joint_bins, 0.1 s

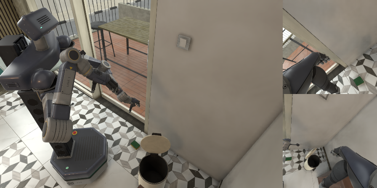R joints 65 100 -34 118 96 -113 54, 358 -235 1146, 0 0 -100, 100 0 0, 96, tips 15 -12 123, 21 106 124, 4 106 125, -13 107 122, -28 104 102. L joints 16 51 -101 60 19 -72 109, 539 118 619, -1 0 -100, -78 -62 0, 92, tips 15 7 124, 21 -100 126, 4 -101 125, -13 -101 121, -28 -100 105. Torso joints 517. Camera 458 -902 1702, 10 74 -66, 99 -12 2

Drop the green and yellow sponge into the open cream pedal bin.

128 128 128 127 128 127 127 255 128 128 128 128 128 128 128 128 128 128 128 128 128 128 128 128 128 129 128 128 127 127 246 128 128 128 128 128 128 128 128 128 128 128 128 128 128 128 120
